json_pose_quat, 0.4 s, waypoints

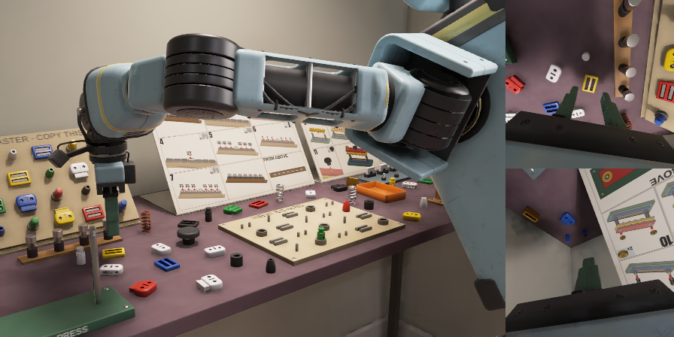R 498 -635 166, 56 -32 -76, 49 87 0, 0. L 552 475 61, 0 0 -100, 84 -54 0, 43. Base. Camera -251 1017 397, 63 -73 -24, -76 -65 0
{"right": {"position": [0.498, -0.635, 0.166], "rotation": [0.332, 0.239, 0.908, -0.089], "gripper": 0.000}, "left": {"position": [0.552, 0.475, 0.061], "rotation": [0.001, 0.878, 0.479, 0.001], "gripper": 0.043}, "base": [0.000, 0.000, 0.000]}

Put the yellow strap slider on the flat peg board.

{"left": {"position": [0.553, 0.479, 0.013]}}
